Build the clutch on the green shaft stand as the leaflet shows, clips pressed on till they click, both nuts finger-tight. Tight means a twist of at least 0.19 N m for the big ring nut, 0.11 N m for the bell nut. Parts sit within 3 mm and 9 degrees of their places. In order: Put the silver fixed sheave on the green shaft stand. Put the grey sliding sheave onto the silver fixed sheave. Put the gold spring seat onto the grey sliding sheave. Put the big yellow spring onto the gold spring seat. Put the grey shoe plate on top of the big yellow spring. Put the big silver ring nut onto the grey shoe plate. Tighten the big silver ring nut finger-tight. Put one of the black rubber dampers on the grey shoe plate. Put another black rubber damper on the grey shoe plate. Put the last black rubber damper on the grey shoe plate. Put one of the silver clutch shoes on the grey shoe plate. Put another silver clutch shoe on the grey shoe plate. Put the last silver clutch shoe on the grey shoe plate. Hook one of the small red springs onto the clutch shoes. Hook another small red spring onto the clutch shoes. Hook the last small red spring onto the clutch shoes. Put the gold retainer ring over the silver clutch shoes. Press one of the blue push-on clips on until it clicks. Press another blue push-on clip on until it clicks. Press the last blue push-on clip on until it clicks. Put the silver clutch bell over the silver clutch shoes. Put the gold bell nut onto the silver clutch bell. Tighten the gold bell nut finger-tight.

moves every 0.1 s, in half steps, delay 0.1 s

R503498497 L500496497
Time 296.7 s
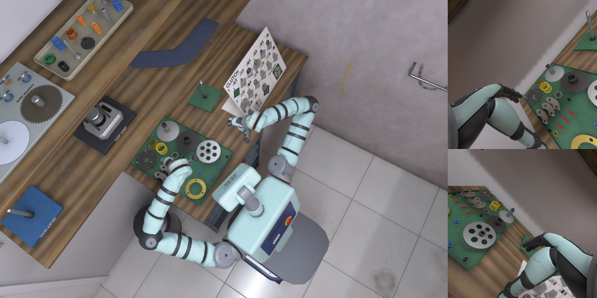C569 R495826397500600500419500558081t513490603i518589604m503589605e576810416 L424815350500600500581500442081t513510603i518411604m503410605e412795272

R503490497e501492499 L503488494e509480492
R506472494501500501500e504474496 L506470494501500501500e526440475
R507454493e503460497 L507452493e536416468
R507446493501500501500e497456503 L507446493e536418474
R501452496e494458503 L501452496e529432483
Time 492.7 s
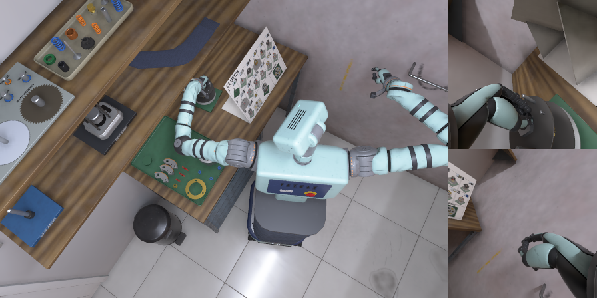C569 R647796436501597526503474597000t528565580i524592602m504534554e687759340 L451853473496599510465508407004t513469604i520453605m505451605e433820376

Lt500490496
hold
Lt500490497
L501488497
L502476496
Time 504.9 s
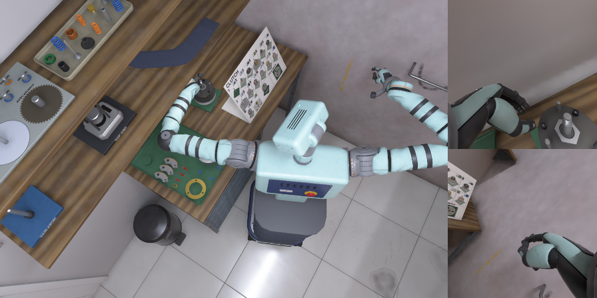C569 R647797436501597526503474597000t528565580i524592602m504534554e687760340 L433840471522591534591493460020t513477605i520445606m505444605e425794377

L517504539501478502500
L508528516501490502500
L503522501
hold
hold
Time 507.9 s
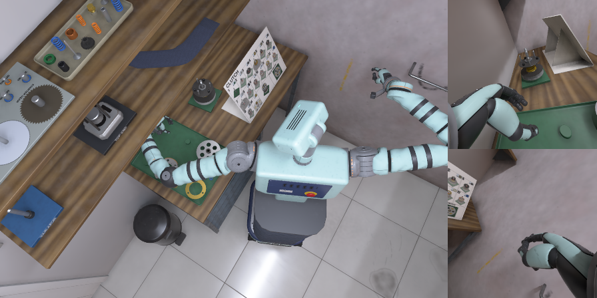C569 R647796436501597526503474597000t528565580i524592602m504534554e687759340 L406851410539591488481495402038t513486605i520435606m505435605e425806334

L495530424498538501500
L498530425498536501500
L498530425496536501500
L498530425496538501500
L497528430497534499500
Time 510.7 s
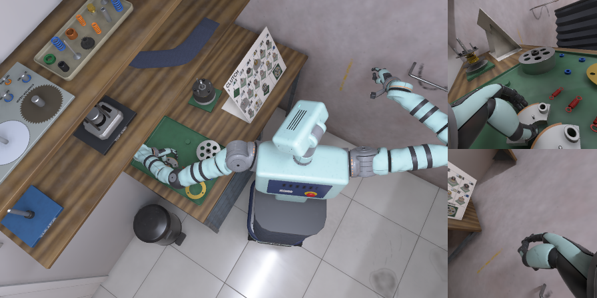C569 R647796436501597526503474597000t528565580i524592602m504534554e687760340 L405882379527591468434494426034t513486605i520440606m505438605e430818337

Li500502500
Lt500490499i500505499m500504499
Lt501481496i499509497m500507497
Lt502475493i499512496m500510496
hold
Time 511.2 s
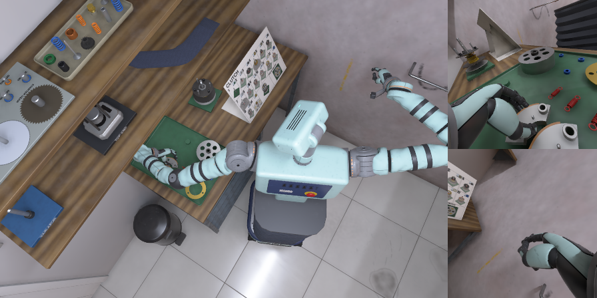C569 R647796436501597526503474597000t528565580i524592602m504534554e687760340 L405882379527591468434493426028t513483604i520443605m505442605e430818337

Lt502476493i498514496m499512496
L502486499i498514496
L502474499
L502462499
L502458499
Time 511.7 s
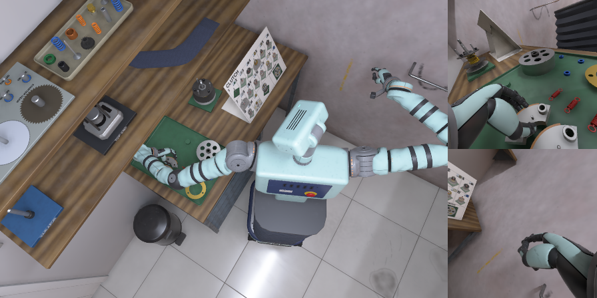C569 R647796436501597526503474597000t528565580i524592602m504534554e687760340 L405879379526591468434493426027t512482604i520443605m505443605e429816334

L502472499
Lt503477493i499512496m500510496
hold
L500496500t503478494i499512497
L500492500
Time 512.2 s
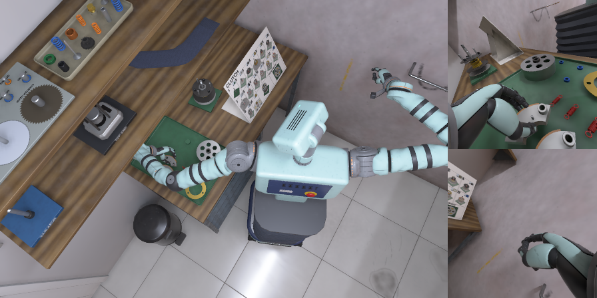C569 R647796436501597526503474597000t528565580i524592602m504534554e687760340 L405874379527591468434493426027t513482604i520443605m505443605e429814333

L503474505500496500500
L507454514500490500500
L513452542500474500500
L521460570500458500500t502479495m500509497
L527464590501446502500t502480495i498511497
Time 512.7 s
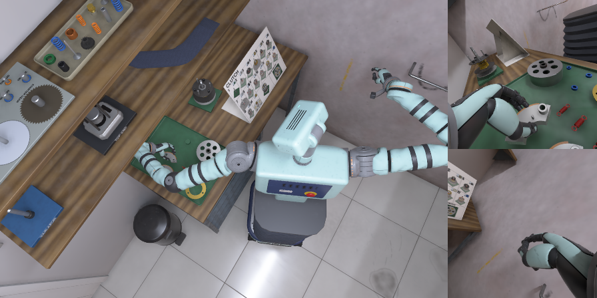C569 R647796436501597526503474597000t528565580i524592602m504534554e687760340 L407866386531591472445493417027t513483604i520443606m505443605e428810331

L531464597501442502500
L531464597503440501500t502480495m499508497e503508493
L531464597503438501500t502481495e501504497
L532464599503438501500e496496505
L531464600503440501500
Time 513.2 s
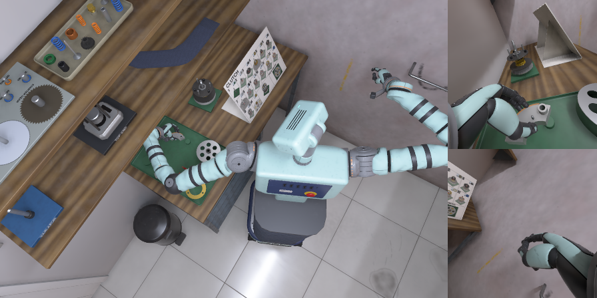C569 R647796436501597526503474597000t528565580i524592602m504534554e687760340 L415858413540591491496492400027t513483604i520443606m505443605e428810330

L531464600501440502500t502479494m500509496
L532464599502440503500
L534464598504440502500e479458555
L535462599503440501500t502478494i499512497m500510497e482462570
L535462599501440502500i499513496e486466591
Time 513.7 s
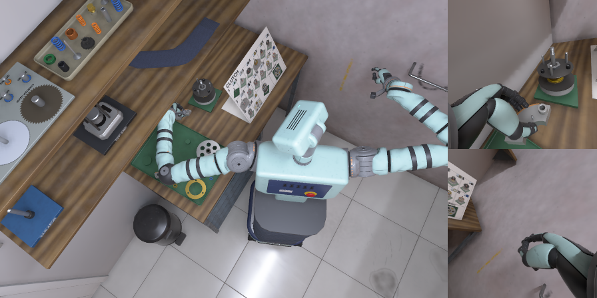C569 R647796436501597526503474597000t528565580i524592602m504534554e687760340 L424849441537592513550492414027t513482604i520443606m505443605e422799344

L535462599502440503500t502477493
L533462600502438503500t503478494m499510496
L529462598502438503500e517502626
L525462592502444503500t503479494i498511496m499509496e529532620
L526470582502452503500
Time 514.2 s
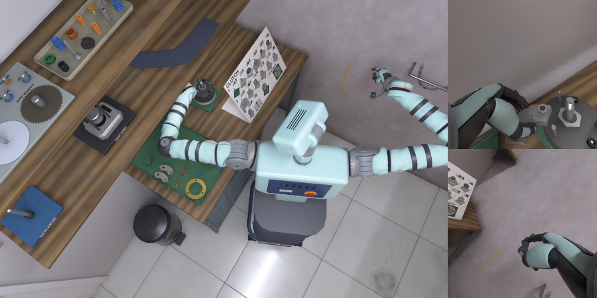C569 R647796436501597526503474597000t528565580i524592602m504534554e687760340 L432841469523592531589493454027t513483605i521443606m505443605e425797375

L521498553501468502500t502480495i498511497m500508497
L513524523501484502500t502478494i498512497m500509497
L503520505t502476493i498513496m500510496
hold
Lt502477493i499513496
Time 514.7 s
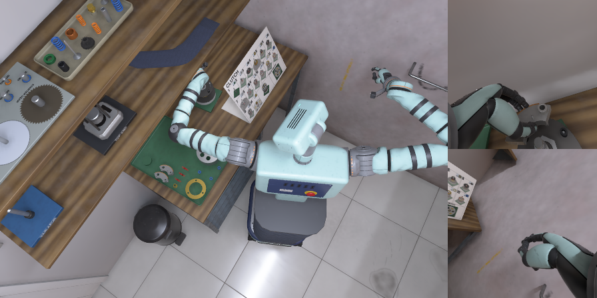C569 R647796436501597526503474597000t528565580i524592602m504534554e687759340 L436843479515593535596494473027t514482604i519443605m506443605e430804385

hold
L502498499
L502500496502502503500
L500502493502504506500
hold
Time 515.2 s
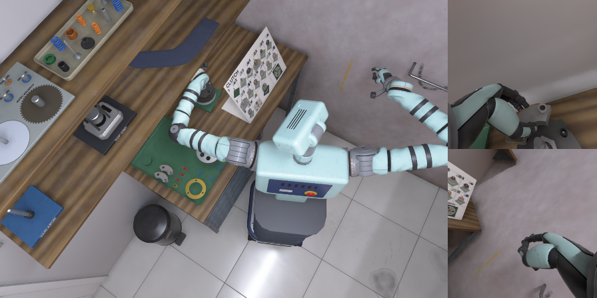C569 R647796436501597526503474597000t528565580i524592602m504534554e687759340 L436844479514592535596496472027t514482604i520443605m506443605e430804384

hold
L502502499
L502508499t502478494i498512497m499509497
hold
L501498497
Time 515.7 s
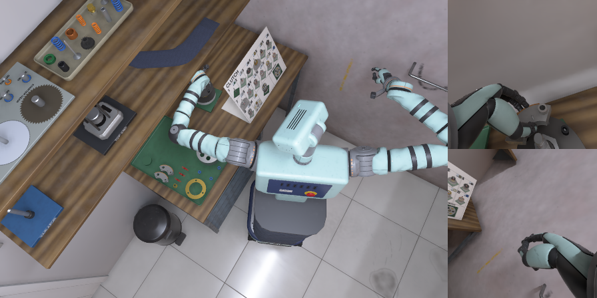C569 R647796436501597526503474597000t528565580i524592602m504534554e687760340 L436846478514593535596497471027t514482604i520443605m506443605e430805384

hold
Lt501479495i499512497
Lt501480495
Li499511497m500508497
L501496497t501481495
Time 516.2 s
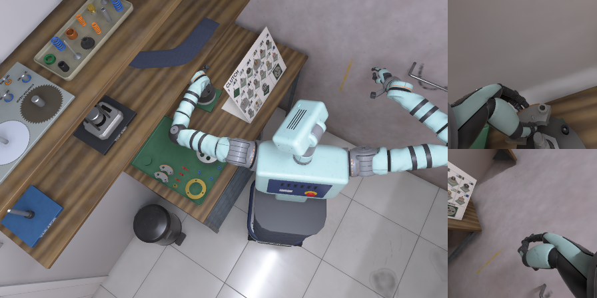C569 R647796436501597526503474597000t528565580i524592602m504534554e687759340 L436846478514593535596497471027t513483605i520443606m505443605e430805384

hold
Li498510497
Lt502481495
hold
hold
L499500496t502479495i499511497
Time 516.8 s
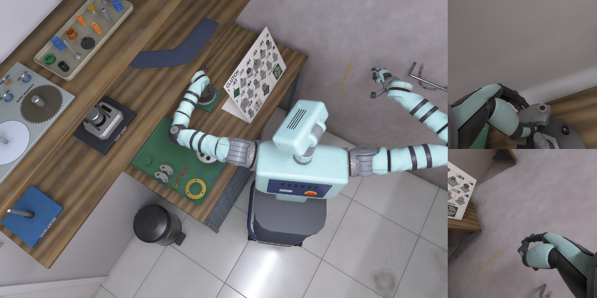C569 R647796436501597526503474597000t528565580i524592602m504534554e687759340 L436846478514593535596497471027t513483605i520443606m506443605e430805384

L499504496501498502500t502479494m499509497
L501506497
L502508499
L501510497
L501510497
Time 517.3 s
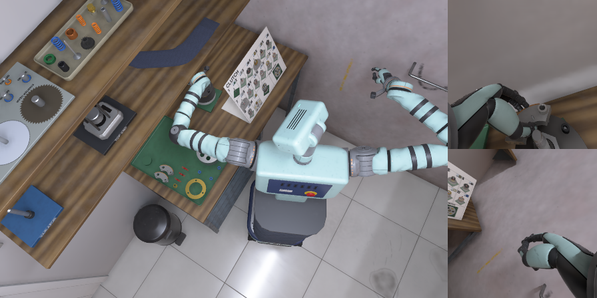C569 R647796436501597526503474597000t528565580i524592602m504534554e687759340 L436848478513593536596498472027t514482604i520443606m505443605e431807384

hold
hold
hold
L502498499
L502500499499502498500
hold
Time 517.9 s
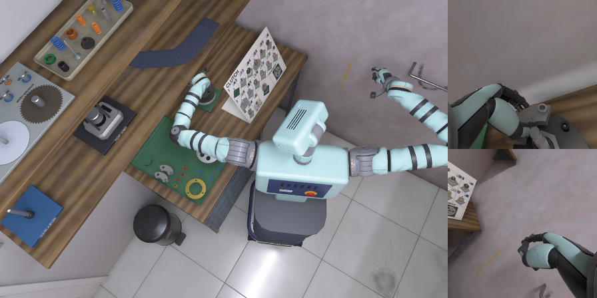C569 R647796436501597526503474597000t528565580i524592602m504534554e687759340 L436850478513593535596498472027t514482604i520443606m505443605e431807384

L501496497500500500500
L501498497
L501502497
L501502497
L501502497
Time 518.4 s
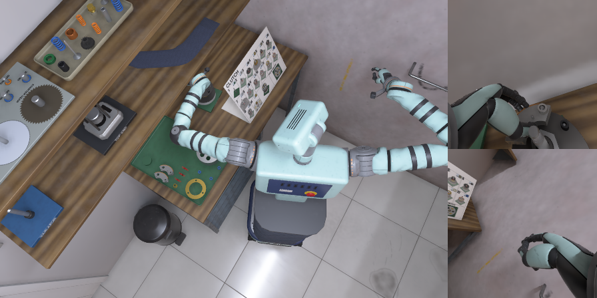C569 R647796436501597526503474597000t528565580i524592602m504534554e687759340 L436851478513593535596497471027t514482604i520443606m505443605e431808384

hold
hold
hold
L501502497
L501508497502500499500
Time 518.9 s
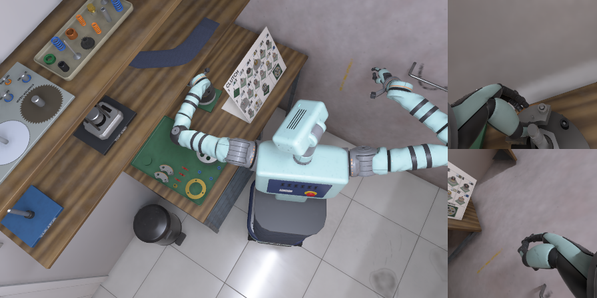C569 R647796436501597526503474597000t528565580i524592602m504534554e687759340 L436852478513593535596497471027t514482604i520443606m505443605e431808384

L501506497
hold
hold
hold
L501496494500490500500
L501496490500482500500
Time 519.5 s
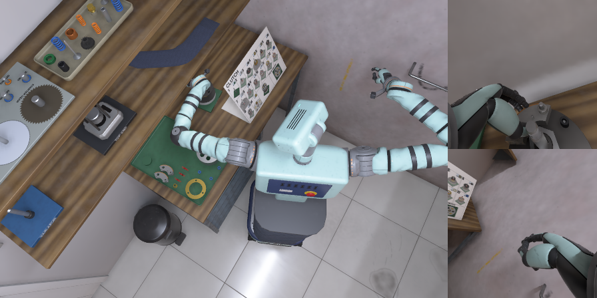C569 R647796436501597526503474597000t528565580i524592602m504534554e687759340 L436853478513592536596497473027t514482604i520443606m505443605e431809384

L501496490500478500500
L502496489500476500500
L502496489501476502500
L502496489501476502500
L502496489500476500500
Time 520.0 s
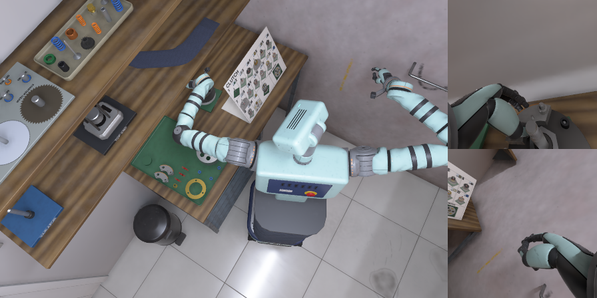C569 R647796436501597526503474597000t528565580i524592602m504534554e687759340 L435853476505592538600497494027t514482604i520443606m505443605e434812387

L502496489500476500500
L505496489500476500500
L505496489500478500500
L505496489500478500500t501480495e520522516
L504496492498480501500e538554513
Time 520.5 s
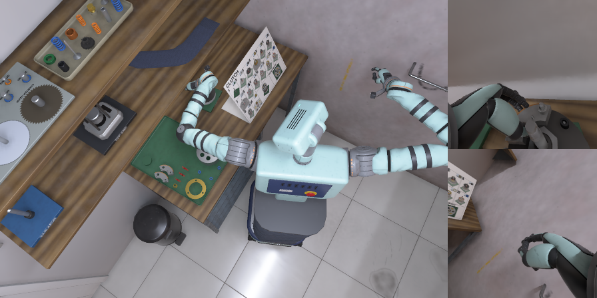C569 R647796436501597526503474597000t528565580i524592602m504534554e687759340 L436853473497592539599497516027t514482604i520443606m505443605e438816390

L503498493498488501500e534552508
L499500496500494500500
hold
L501498497
Lt501485497i499508498m500506498
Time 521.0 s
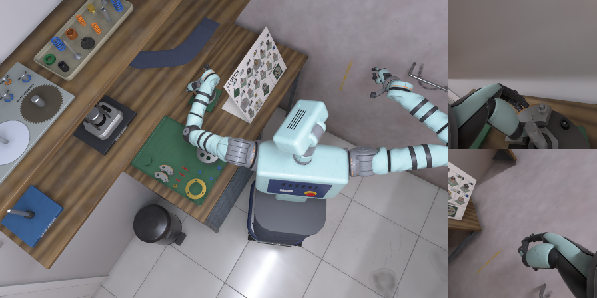C569 R647796436501597526503474597000t528565580i524592602m504534554e687759340 L436853473493592538597497524027t514482605i520443606m505443605e442823391

Lt500495499i500503499m500502499
Lt500501500i500499500m500499500
Lt500501500i500499500m500499500
Lt500502500i500498500m500498500
Lt500502500i500498500m500498500
Lt500505500i500496500m500496500
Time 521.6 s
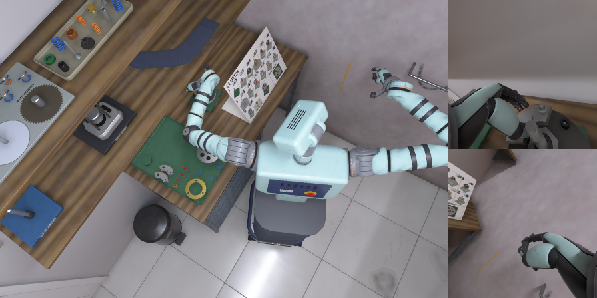C569 R647796436501597526503474597000t528565580i524592602m504534554e687760340 L436853472493592538597497524032t514484605i520440606m506440606e442823391

Lt499505500
Lt499506500
hold
L501494497500502500500t499505500
L492472491500506500500e499506491
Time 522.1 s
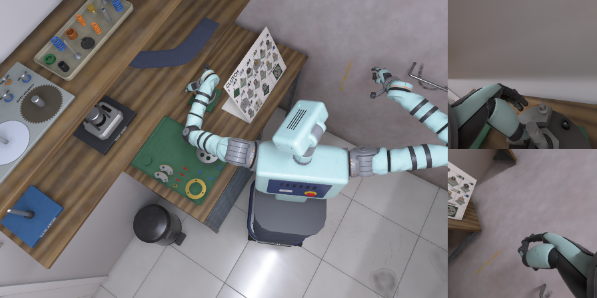C569 R647796436501597526503474597000t528565580i524592602m504534554e687760340 L436853472494592538597497524038t513487604i520437606m506437606e442823390

L478446481500512500500t500505500i500497500m500498500e494508480
L459434467500522500500t500499500e468486456
L444432456500532500500t500496500i500498500e446462433
L441434451500536500500
L446442452500536500500
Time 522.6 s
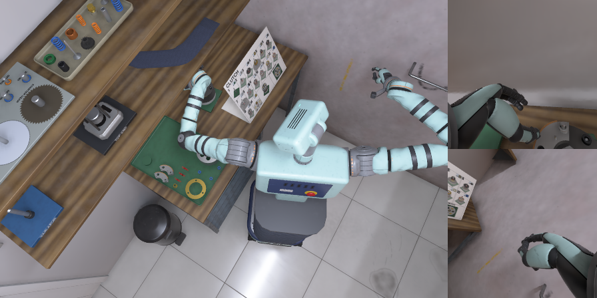C569 R647796436501597526503474597000t528565580i524592602m504534554e687759340 L426839465502592538600496504042t513489605i520434606m506435606e432817376

L454460449500536500500
L462480443500540500500t500499500
L472506430501550497500
L477528415501560497500
L477538407500564500500e525544390
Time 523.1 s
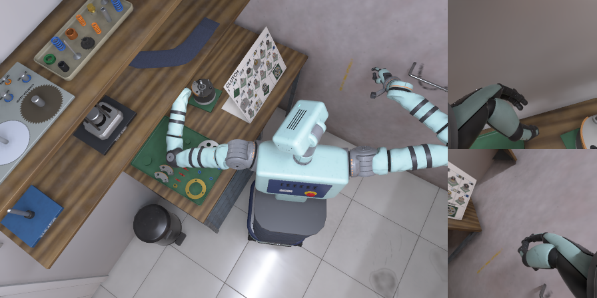C569 R647797436501597526503474597000t528565580i524592602m504534554e687760340 L416834449519592534593495463040t513487605i520434606m506435606e427817350

L477542407500564500500e530538405
L478544409500564500500e530526420
L481544410499564498500e526516435
L481542410499564498500e521510452
L481544410500564500500e517508467
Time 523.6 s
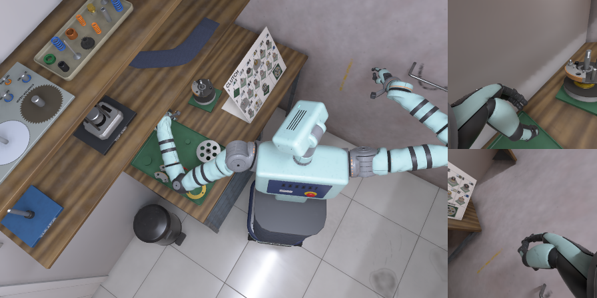C569 R647796436501597526503474597000t528565580i524592602m504534554e687760340 L410846423536592518555495417040t513487605i520434606m506435606e435824329

L482544411498564501500e508502480
L483544410497566499500e498494494
L483544410496566498500e492488503
L484544412497566499500e487484509
L484544412496566501500e484484516
